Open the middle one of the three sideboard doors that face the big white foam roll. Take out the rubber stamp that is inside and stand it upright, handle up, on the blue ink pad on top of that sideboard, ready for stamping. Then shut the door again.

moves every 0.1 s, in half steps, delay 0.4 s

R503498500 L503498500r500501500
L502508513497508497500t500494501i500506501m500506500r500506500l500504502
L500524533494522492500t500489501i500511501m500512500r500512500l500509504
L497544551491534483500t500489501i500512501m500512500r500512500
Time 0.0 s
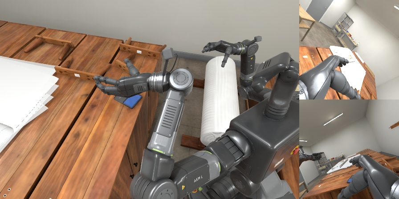C552 R579632422435527429426457552096t515488623i521606624m504606625r487607622l472604602e657702429 L469591351431512572571494570096t515512623i521394624m504394625r487393622l472396602e503620269

L491562563488544475500t500488500i500512500m500512500r500512500
L490574564487546469500t500488500i500511500m500512500r500512500l501505503
L491580560489546465500t500488500i500511500m500512500r500512500l501510503
L495586553490546461500t500494500i500502500m500502500r500506500
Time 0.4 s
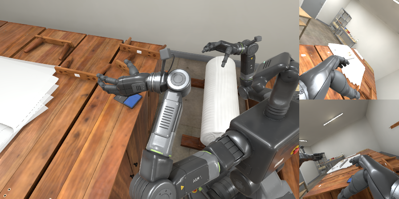C552 R579632422435527429426457552096t515488623i521606624m504606625r487607622l472604602e657702429 L469595356439516577577493563086t515504624i521403626m504402625r487402622l472402605e502622269

L498588547491544459500t501483499i500508500m500504500r500504500l500508501
L502594542491544459500t500498500i500502500
L509594538494544462500t500491499i500507499m500505499r500501500
L517598535495544461500t499506500i500499500m500502500
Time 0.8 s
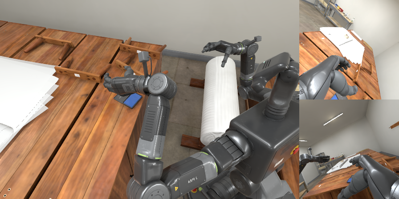C552 R579632422435527429426457552096t515488623i521606624m504606625r487607622l472604602e657702429 L468609368466531589589481541061t515492624i521415626m504415625r488415622l473408608e499629269

L524596533498544460500
L537596531503544462500
L547598529507544463500
L556596527510542466500
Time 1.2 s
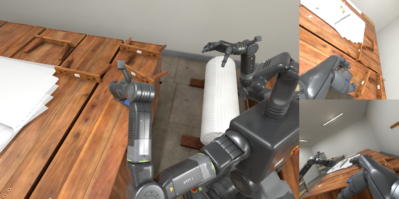C552 R579632422435527429426457552096t515488623i521606624m504606625r487607622l472604602e657702429 L470631378509541591588454512046t515482624i521422625m504419625r488419622l473416609e497638269

L563592526513540468500
L572588522516534468500
L576588521517530470500
L580588516519520471500
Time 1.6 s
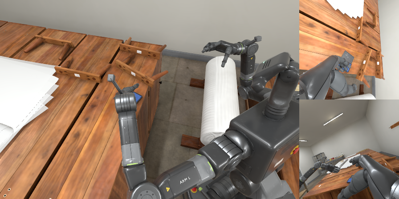C552 R579632422435527429426457552096t515488623i521606624m504606625r487607622l472604602e657702429 L478651384546531583572432486052t515487624i521419626m504420625r488419622l473416609e496646269

L580588514519512471500
L578594507516502471500
L574598502514492472500e503510497
L563604493507478474500e504514493
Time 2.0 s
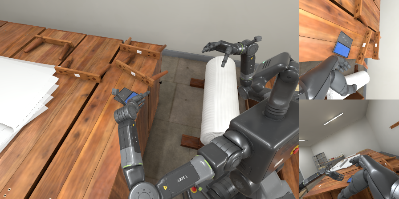C552 R579632422435527429426457552096t515488623i521606624m504606625r487607622l472604602e657702429 L493668388568510572550422463052t515487624i521419626m504420625r488419622l473416609e496651268

L549606485499468477500e505518491
L534608474491462481500e508520491
L519602471484462485500
L507598466480460490500
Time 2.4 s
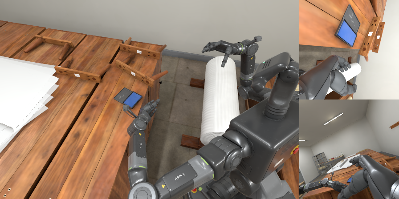C552 R579632422435527429426457552096t515488623i521606624m504606625r487607622l472604602e657702429 L508686390567488573535418454052t515487624i521419626m504420625r488419622l473416609e497655267

L497596459477460492500
L491596451474460493500
L485596445471460496500
L482594443470462497500
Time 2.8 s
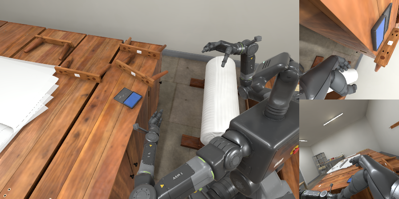C552 R579632422435527429426457552096t515488623i521606624m504606625r487607622l472604602e657702430 L512708386544486589534411469053t515487624i521419626m504420625r488419622l473416609e498659265

L478590442472464498500
L475586439472464498500
L475584436472464498500
L473582435473464500500
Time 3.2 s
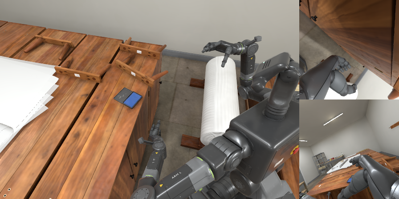C552 R579632422435527429426457552096t515488623i521606624m504606625r487607622l472604602e657702430 L508728377517502598536407495053t515487624i521419626m504420625r488419622l473416609e499662265

L472582433472464501500
L473578432472466501500
L474578430472466501500
L474576428475466501500
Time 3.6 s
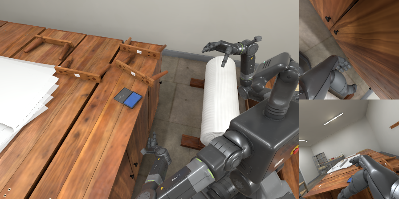C552 R579632422435527429426457552096t515488623i521606624m504606625r487607622l472604602e657702430 L502747364493521598532408522053t515487624i521419626m504420625r488419622l473416609e501669263

L476574426476466502500
L477572425476464502500
L480566427476466502500
L483558433479470502500
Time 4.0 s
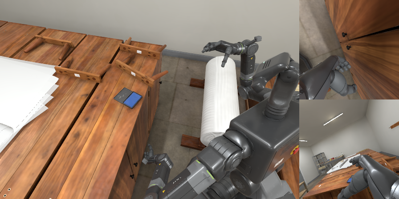C552 R579632422435527429426457552096t515488623i521606624m504606625r487607622l472604602e657702430 L496764350470538587525415546053t515487624i521419626m504420625r488419622l473416609e505677262

L488546445483476504500
L493528464489482503500
L498512482
hold
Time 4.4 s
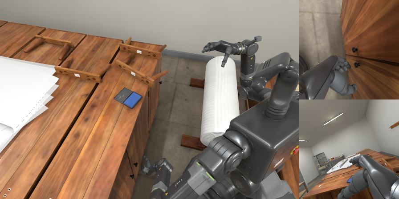C552 R579632422435527429426457552096t515488623i521606624m504606625r487607622l472604602e657702430 L491778336453550573514423562053t515487624i521419626m504420625r488419622l473416609e509686261

hold
hold
hold
L501496501
